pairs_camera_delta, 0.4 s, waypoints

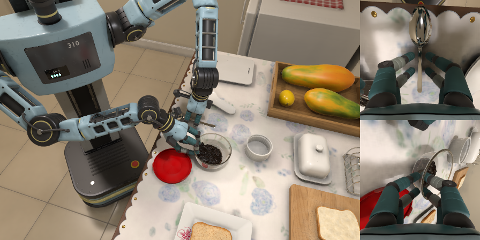R 50 93 882, 65 56 52, 74 -30 -60, 0, tips 19 -7 130, 19 9 131, -19 9 131, -19 -7 130. L 47 -5 988, -15 58 80, 26 -76 60, 19, tips 19 18 131, 19 -17 131, -19 -18 131, -19 18 131. Camera 1543, 1 -62 -79

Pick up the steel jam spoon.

R: position x=+0 y=+0 z=+0 rotation rx=+0.0 ry=+0.3 rz=-0.1 thumb thumb_x=+0 thumb_y=+13 thumb_z=-7 index index_x=+0 index_y=-24 index_z=-14 middle middle_x=+0 middle_y=-24 middle_z=-14 ring ring_x=+0 ring_y=+21 ring_z=-12 | L: position x=+0 y=+1 z=+0 rotation rx=+0.0 ry=-0.2 rz=+0.1 grip=-17 thumb thumb_x=+0 thumb_y=-9 thumb_z=+0 index index_x=+0 index_y=+10 index_z=+0 middle middle_x=+0 middle_y=+10 middle_z=+0 ring ring_x=+0 ring_y=-10 ring_z=+0
